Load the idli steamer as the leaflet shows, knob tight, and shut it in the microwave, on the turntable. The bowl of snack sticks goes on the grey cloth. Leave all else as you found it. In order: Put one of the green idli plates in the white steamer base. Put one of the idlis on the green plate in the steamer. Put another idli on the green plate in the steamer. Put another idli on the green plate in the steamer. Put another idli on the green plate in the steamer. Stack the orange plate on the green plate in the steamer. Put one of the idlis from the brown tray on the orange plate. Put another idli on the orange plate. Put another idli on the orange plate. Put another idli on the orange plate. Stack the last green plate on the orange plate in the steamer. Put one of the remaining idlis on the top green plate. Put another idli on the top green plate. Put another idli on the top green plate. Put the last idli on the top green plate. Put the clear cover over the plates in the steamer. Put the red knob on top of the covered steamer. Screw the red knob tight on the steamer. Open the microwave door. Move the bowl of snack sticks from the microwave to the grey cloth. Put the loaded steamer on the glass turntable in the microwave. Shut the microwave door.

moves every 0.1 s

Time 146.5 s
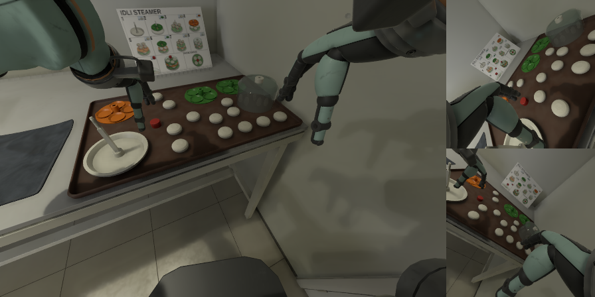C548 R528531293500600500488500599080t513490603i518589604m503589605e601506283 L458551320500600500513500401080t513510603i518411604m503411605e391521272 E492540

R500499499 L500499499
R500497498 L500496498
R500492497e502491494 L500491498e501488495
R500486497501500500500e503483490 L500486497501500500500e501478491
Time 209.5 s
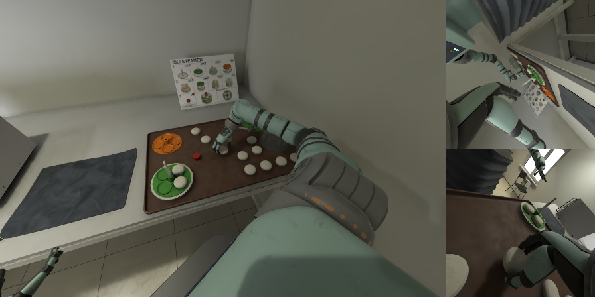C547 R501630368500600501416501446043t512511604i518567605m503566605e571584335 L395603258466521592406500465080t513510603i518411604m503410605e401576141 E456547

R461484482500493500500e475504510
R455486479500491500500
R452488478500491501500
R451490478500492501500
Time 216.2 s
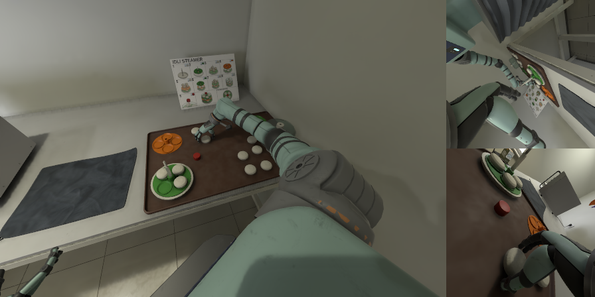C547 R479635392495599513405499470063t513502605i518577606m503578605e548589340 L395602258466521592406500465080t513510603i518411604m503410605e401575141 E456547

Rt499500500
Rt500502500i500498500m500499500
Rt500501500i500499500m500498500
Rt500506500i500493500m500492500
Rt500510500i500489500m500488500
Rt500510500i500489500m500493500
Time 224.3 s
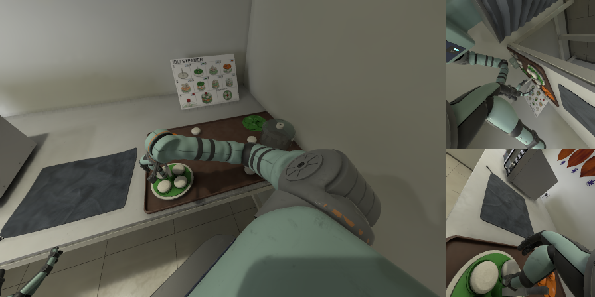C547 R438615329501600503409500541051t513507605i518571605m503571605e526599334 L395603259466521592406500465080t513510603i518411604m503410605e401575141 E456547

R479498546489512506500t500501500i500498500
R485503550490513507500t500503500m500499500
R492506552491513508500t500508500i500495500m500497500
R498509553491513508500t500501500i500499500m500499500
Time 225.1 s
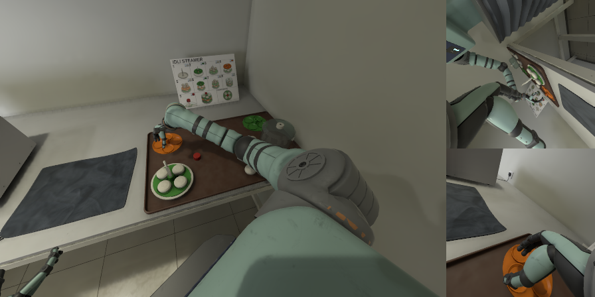C547 R429621373476594475431501573047t513509605i518569605m503569605e522594336 L395602258466521592406500465080t513510603i518411604m503410605e401575141 E456547

R503509544495511508500
R503507533497509506500
R503504518499506504500
R502502506
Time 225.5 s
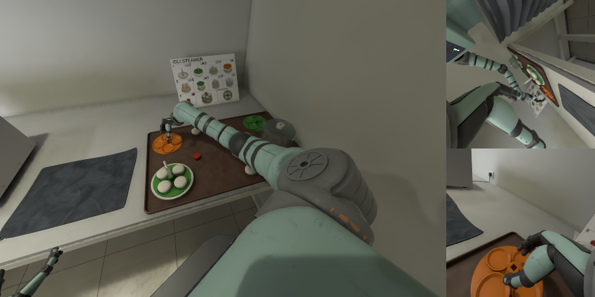C547 R429624387464589473441501580047t513509605i518570605m503569605e519591337 L395602258466521592406500465080t513510603i518411604m503410605e402575141 E456547

hold
hold
R501499500500500500500
hold
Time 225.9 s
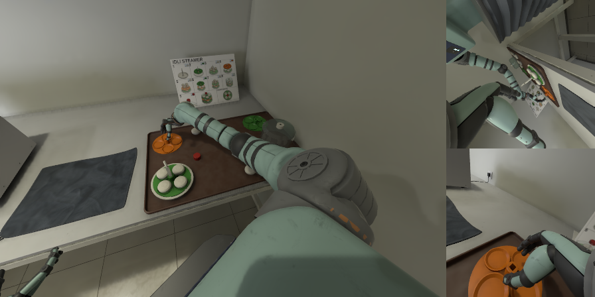C547 R429625388463589474442500581047t513509605i518570605m503569605e519592337 L395602258466521592406500465080t513510603i518411604m503410605e401575141 E456547

hold
R500507498
R499515497t500503500i500497500m500497500
R499515498t500502500i500499500m500499500
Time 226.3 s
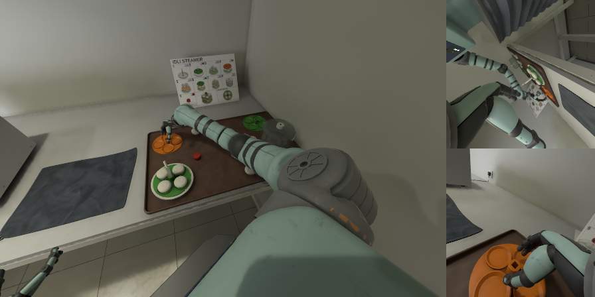C547 R429627388463589473441500581047t513509605i518569605m503569605e518593336 L395602258466521592406500465080t513510603i518411604m503410605e401575141 E456547

R501512499t500507500i500496500m500498500
R502507499t500503500m500497500
Rt500504500i500496500m500498500
Rt500500499i500498500m500498500
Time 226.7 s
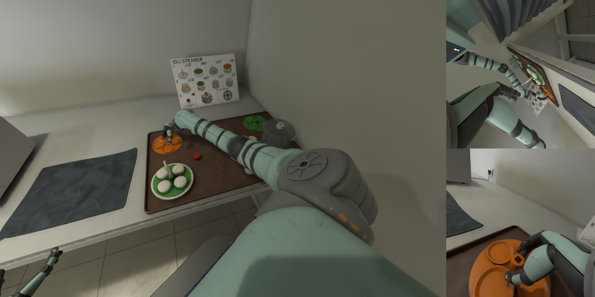C547 R429632387463589473441500581038t513515605i518565605m503566605e517594335 L395602258466521592406500465080t513510603i518411604m503410605e402575141 E456547

Rt500504500i500498500
Rt500508499i500495500m500497500
Rt500504500m500495500
Rt500507500i500491500m500490500
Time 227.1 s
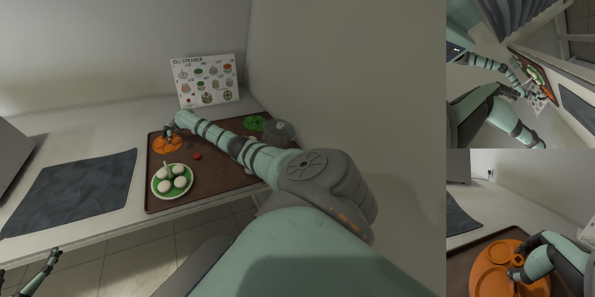C547 R429632387463589474442500581028t513520604i518560605m503562605e517594335 L395602258466521592406500465080t513510603i518411604m503410605e402575141 E456547

Rt500509500i500489500m500488500
Ri500494500m500489500
Rt500499500i500498500m500499500
Rt500504498i500496498m500500498
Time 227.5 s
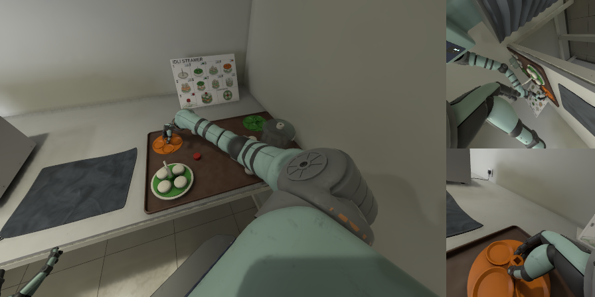C547 R429632387463589474442500581019t513523605i518555606m503555606e517593335 L395602258466521592406500465080t513510603i518411604m503410605e402575141 E456547

Rt501510497i500493498m500498498
Rt501514496i499491497m500496498
hold
Rt501508498i499494498
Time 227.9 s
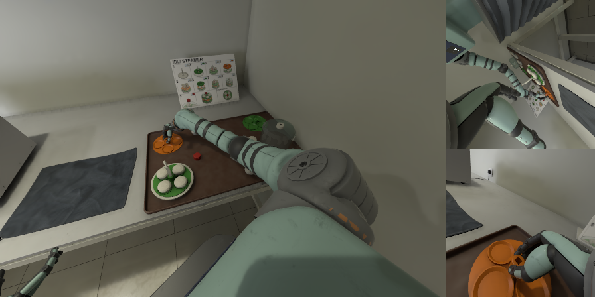C547 R429632387463589474442500581017t513525604i518553605m503555605e517594335 L395602258466521592406500465080t513510603i518411604m503410605e402575141 E456547

Rm501496499
hold
hold
R501488499
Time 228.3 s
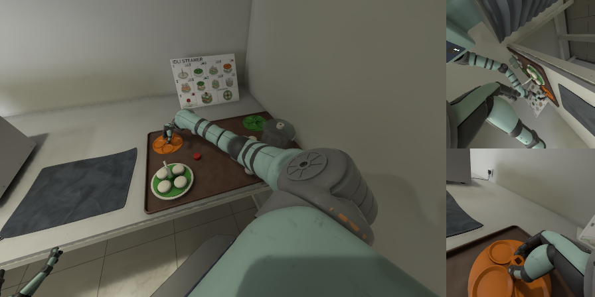C547 R429632387463589473442500581017t513524604i517553605m504555605e517594335 L395602258466521592406500465080t513510603i518411604m503410605e402575141 E456547

R502478498
R504470490
R506464480
R509463472t500510497
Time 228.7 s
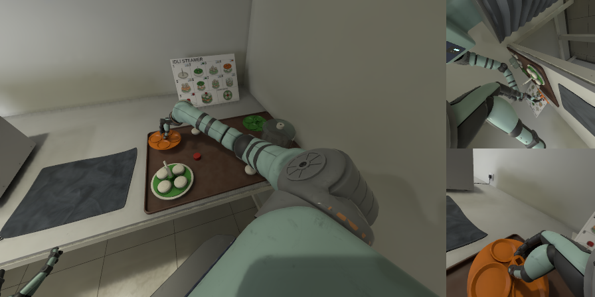C547 R430618381463589474442500581016t513524604i517552605m504554605e522593336 L395602258466521592406500465080t513510603i518411604m503410605e402575141 E456547

R511464466t500512497i500494499m500496499
R512464461t500513496i500493498
R513464459
R514464458m500495498
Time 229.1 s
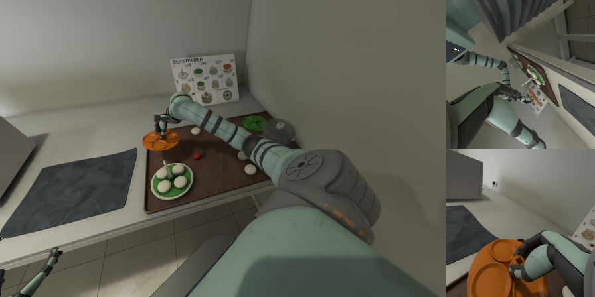C547 R435603364463589475442499582015t513526604i518552605m503555605e530595338 L395602258466521592406500465080t513510603i518411604m503410605e401575141 E456547

R514467458e509498502
R516474458
R518483456
R519493453
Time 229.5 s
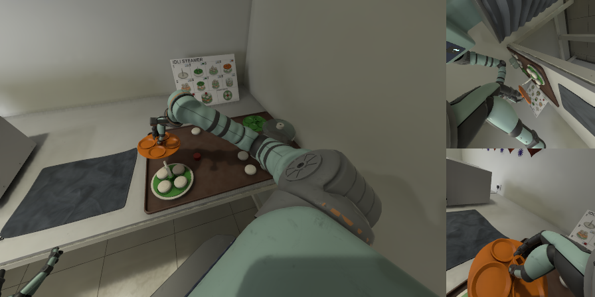C547 R442594345463589475442499582015t513526604i518552605m503555605e535594338 L395603258466521592406500465080t513510603i518411604m503410605e401575141 E456547

R519500453
R517502460
R513502470e506506496
R508502483e502505496
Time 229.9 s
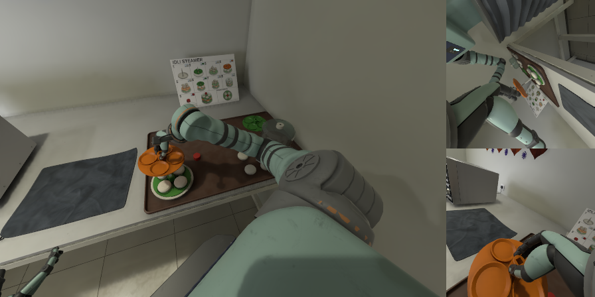C547 R448595330463589474442499581015t513526604i518552605m503555605e539597337 L395603259466521592406500465080t513510603i518411604m503410605e401576141 E456547

R503500494499499500500
hold
hold
hold
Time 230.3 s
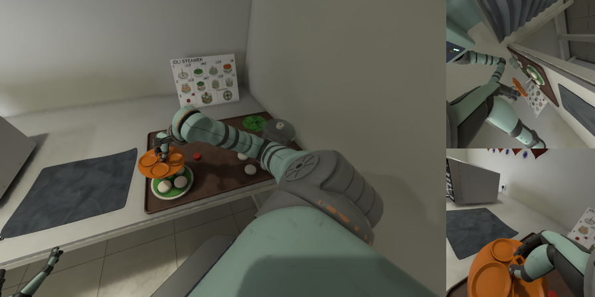C547 R448595329463589473441500581015t513526604i518552605m503555605e540598336 L395603259466521592406500465080t513510603i518411604m503410605e401576141 E456547

hold
R502499499500499499500
R502499500503494498500
R501499501507489496500
R501499501508488495500
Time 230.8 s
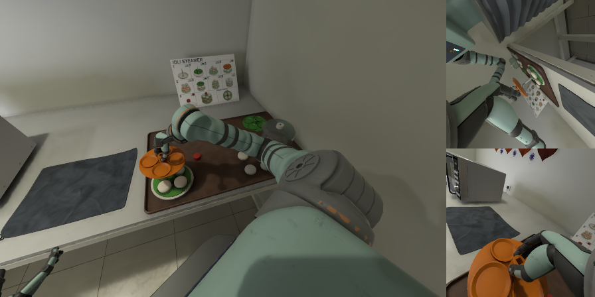C547 R448596330467591474436499577015t513526604i518552605m503555605e540596337 L395603259466521592406500465080t513510603i518411604m503410605e401576141 E456547

R501500500507489496500
R501502500504493497500
R501503499
R502504499
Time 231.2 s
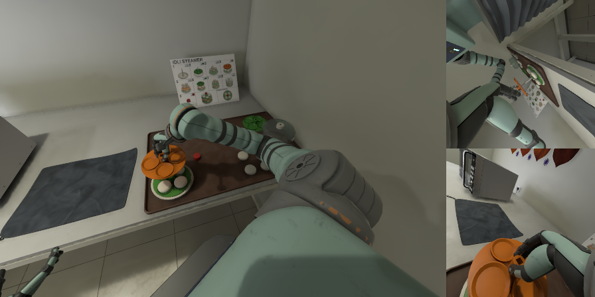C547 R449597330476594478426497568015t513526604i518552605m503555605e539595338 L395603259466521592406500465080t513510603i518411604m503410605e401576141 E456547

R502504499
R501504499
R501504500
R502503500
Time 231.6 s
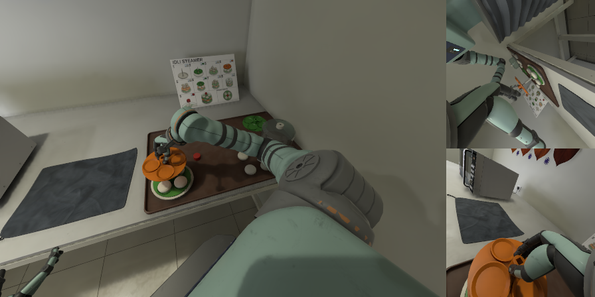C547 R449600330476594478426497568015t513526604i518552605m503555605e540597337 L395603259466521592406500465080t513510603i518411604m503410605e401576141 E456547

R502503500
R501504499
R501504499
R501504500
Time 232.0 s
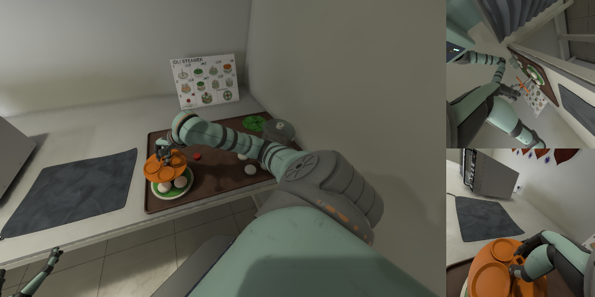C547 R449602330476594478426497568015t513526604i518552605m503555605e541598335 L395603259466521592406500465080t513510603i518411604m503410605e401576141 E456547

R502504500
R502504499
R501504499
R501503500
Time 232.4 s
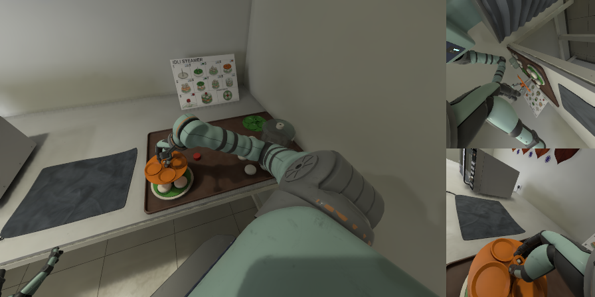C547 R449605330476594478426497568015t513526604i518552605m503555605e542600334 L395603259466521592406500465080t513510603i518411604m503410605e401576141 E456547

R502503500
R502503500e501506496
hold
hold
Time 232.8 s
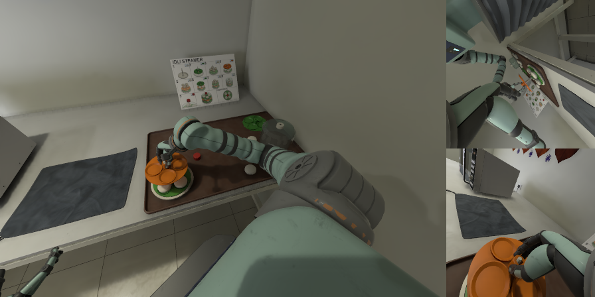C547 R449606330476594478426497568015t513526604i518552605m503555605e542601333 L395603259466521592406500465080t513510603i518411604m503410605e401575141 E456547

hold
R502509500
R502521501
R501525501
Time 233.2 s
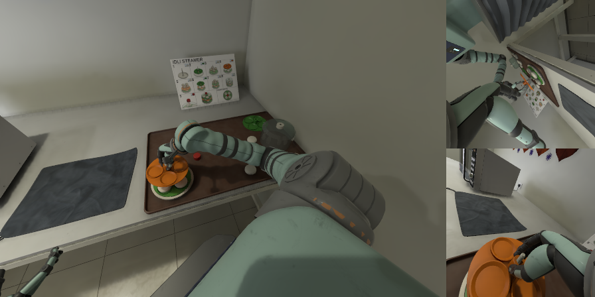C547 R449611330476594478426497568015t513526604i518552605m503555605e544604331 L395603259466521592406500465080t513510603i518411604m503410605e401575141 E456547

R502524501
R502516501
R502508500t500509498i499495499
R502504500t500503499i500498499m500498499
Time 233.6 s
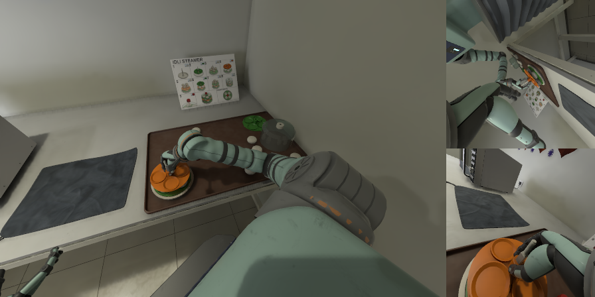C547 R449619330476594478426497568015t513526604i518552605m503555605e546607327 L395603259466521592406500465080t513510603i518411604m503410605e401575141 E456547

Rt500499500i500501500m500501500
Rt500499500
Rt500498500i500502500m500502500
Rt500498500i500502500m500503500
Rt500494500i500507500m500506500
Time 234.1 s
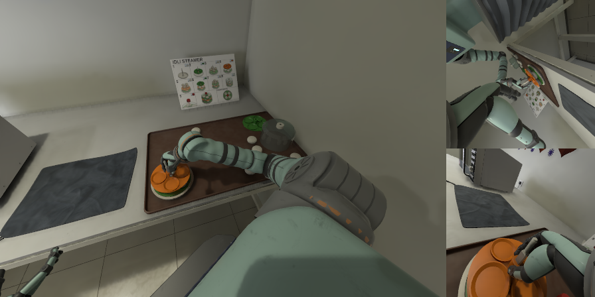C547 R449620330476594478426497568020t513523604i518554605m503557605e546607327 L395603259466521592406500465080t513510603i518411604m503410605e401575141 E456547

Rt500491500i500512500m500508500
Rt500492500i500510500
hold
hold
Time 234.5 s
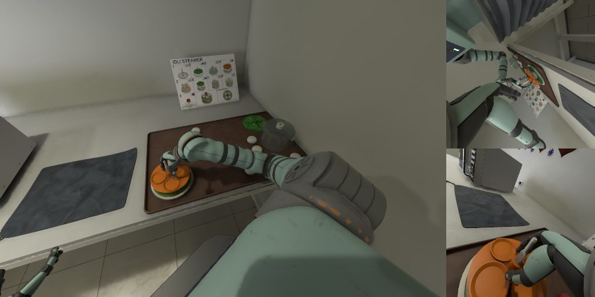C547 R449620330476594478426497568038t513514604i518566605m503565605e546607327 L395603259466521592406500465080t513510603i518411604m503410605e401575141 E456547

hold
Rt500499500
hold
R502498500
R503493501
R504487502
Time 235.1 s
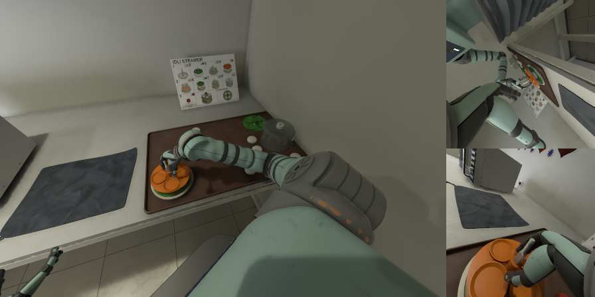C547 R449618331476594478426497568039t513513604i518566605m503565605e546607328 L395603259466521592406500465080t513510603i518411604m503410605e401575141 E456547

R505482503
R507479506501500500500
R508480516502499499500
R507483527502499498500t500497500i500502500m500503500
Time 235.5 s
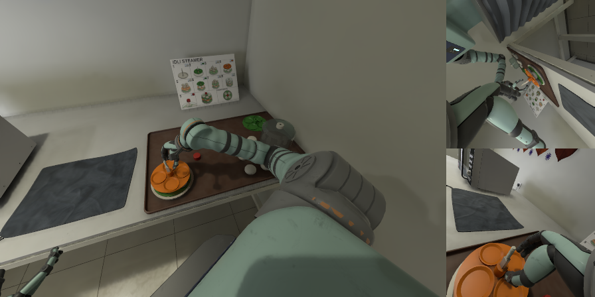C547 R452610336477595480426496567040t513513604i518566605m503565605e547602332 L395603259466521592406500465080t513510603i518411604m503410605e401575141 E456547

R506490537502499496500t500491500i500508500m500509500
R506496544503500496500t500486500i500513500m500514500e500488509
R506501546504500496500
R506504547505499496500t500493500
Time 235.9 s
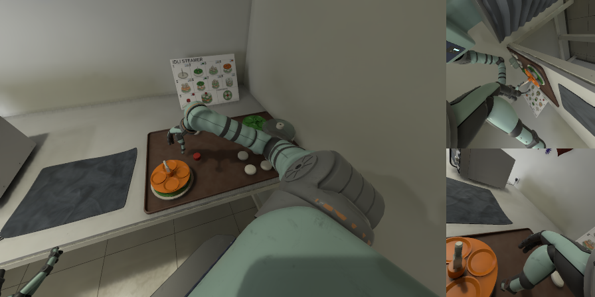C547 R454609353482597483425498566063t513502604i518577605m503578605e547596336 L395603258466521592406500465080t513510603i518411604m503410605e401575141 E456547

R506504548505499496500
R506504548505500496500
R507506548505500496500
R507507548505499496500
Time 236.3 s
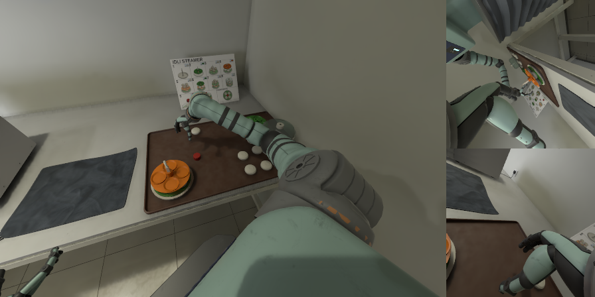C547 R457613378490599489424499565068t513499604i518579605m503580605e545591340 L395603258466521592406500465080t513510603i518411604m503410605e401575141 E456547

R508509547505500495500
R509512546505500495500
R508517545506500496500
R507520544506500496500
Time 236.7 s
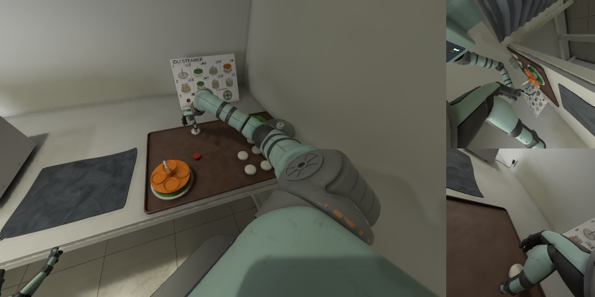C547 R460618396496600495423500564068t513499604i518579605m503580605e539588342 L395602258466521592406500465080t513510603i518411604m503410605e401575141 E456547

R507518537505500496500
R507515528504500497500
R506509516
R503503505502500499500
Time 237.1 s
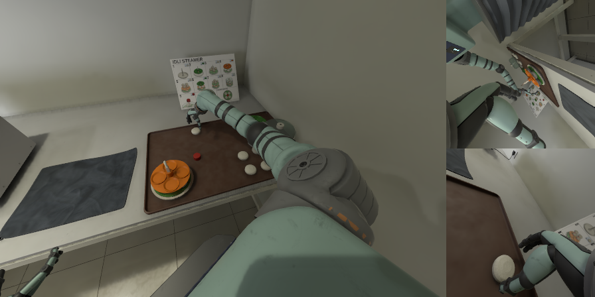C547 R463625409500600499423501564068t513499604i518579605m503580605e533585343 L395603258466521592406500465080t513510603i518411604m503410605e402575141 E456547

hold
hold
hold
hold
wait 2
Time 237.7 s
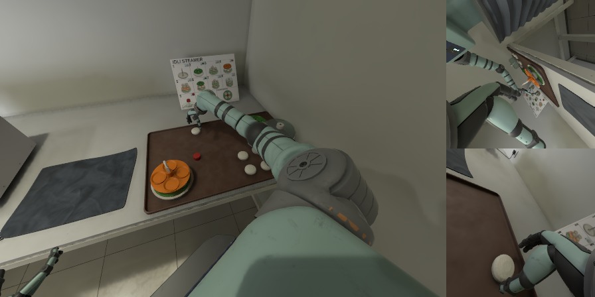C547 R463625409501600500423500564068t513499604i518579605m503580605e532585343 L395602258466521592406500465080t513510603i518411604m503410605e401575141 E456547

hold
hold
R502505498
R502511497500500501500
R501513497
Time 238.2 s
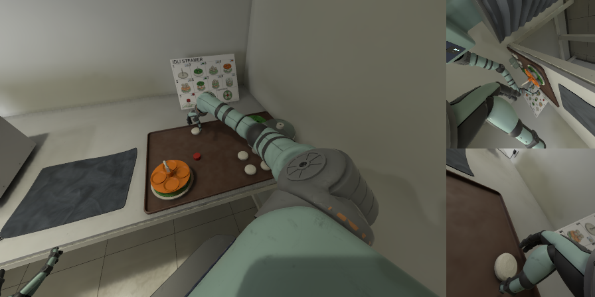C547 R463628409500600500423500564068t513499604i518579605m503580605e533586343 L395602258466521592406500465080t513510603i518411604m503410605e401575141 E456547

R501513499t500504500i500497500m500497500
R501512500m500499500
R501511500t500509501i499495501m500497500
R501506500t500502500i500499500m500499500
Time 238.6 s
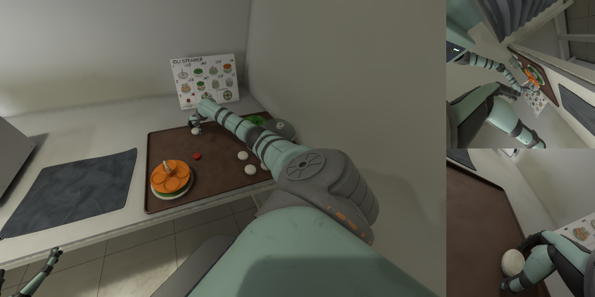C547 R463634409500600500423500564061t513503604i518576605m503578605e532588341 L395602258466521592406500465080t513510603i518411604m503410605e401575141 E456547

R501501499t500499500m500498500
hold
Rt500502500i500498500m500497500
Rt500509500i500492500m500492500
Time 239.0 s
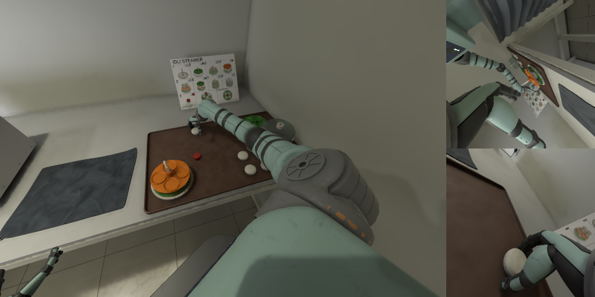C547 R463635409500600500423500564060t513503605i518575605m503576605e532589341 L395602258466521592406500465080t513510603i518411604m503410605e401575141 E456547

R501498500t500512500i500488500m500488500
Rt500503500i500498500m500499500
Rt500506500i500496500m500499500
Rt501511498i499494499m500499499
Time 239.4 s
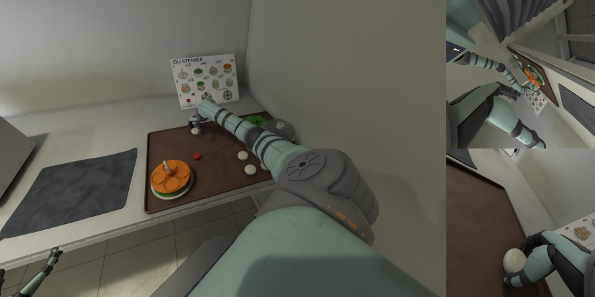C547 R463635409500600500423500564046t513511605i518569606m503570605e532588341 L395602258466521592406500465080t513510603i518411604m503410605e401575141 E456547

Ri499492499m500497499
Rt501512498i499490499m500495499
Ri500490499
Rm501495500
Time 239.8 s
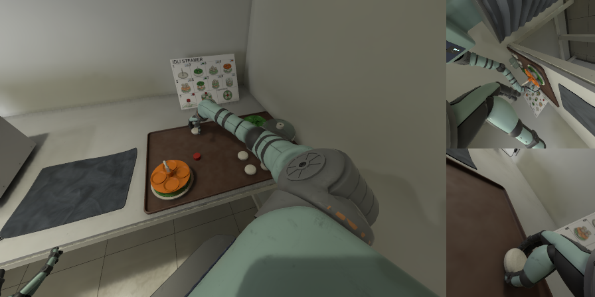C547 R463635409500600500423500564043t513512604i518568605m503568605e531588341 L395602258466521592406500465080t513510603i518411604m503410605e401575141 E456547

hold
R501497499t500512499
R501489499500499500500
R500480496500498500500
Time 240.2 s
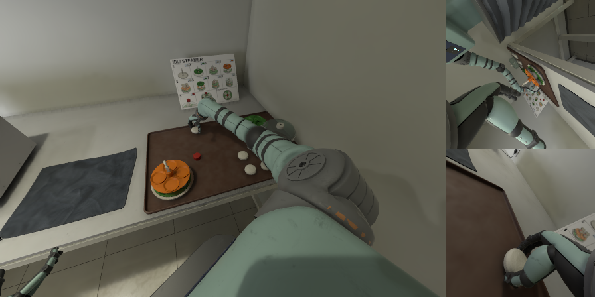C547 R463632409500600500423500563043t513511604i518568605m504568605e532588342 L395602258466521592406500465080t513510603i518411604m503410605e401575141 E456547

R496477483500494500500
R491479469500490500500
R488481460500487500500
R486484456499484500500
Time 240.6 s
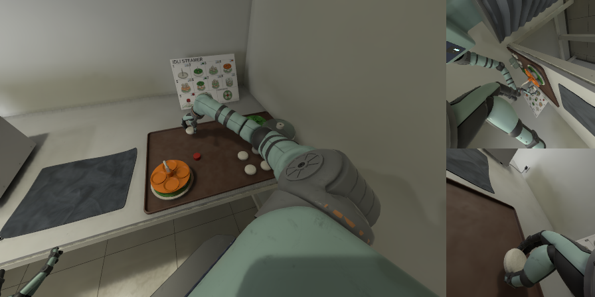C547 R458623395500600501413500550043t512511604i518567605m504568605e537589341 L395602258466521592406500465080t513510603i518411604m503410605e401575141 E456547

R485486454499483500500
R485487453499483500500
R487489452499483500500
R489491451499483500500e500506496
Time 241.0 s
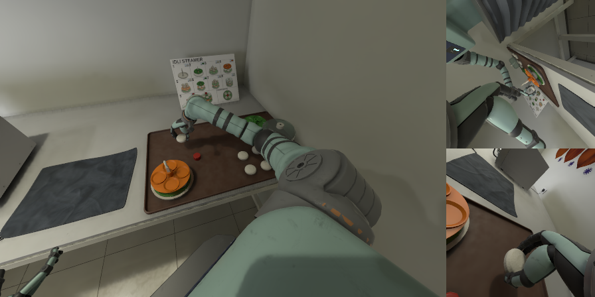C547 R453619377500600501404500530043t512511604i518567605m504568605e540591340 L395603258466521592406500465080t513510603i518411604m503410605e401575141 E456547

R490492450499483500500e499507496
R492492449499483500500t502513498m500496499e499505497
R493493448499482500500
R493492449499483500500
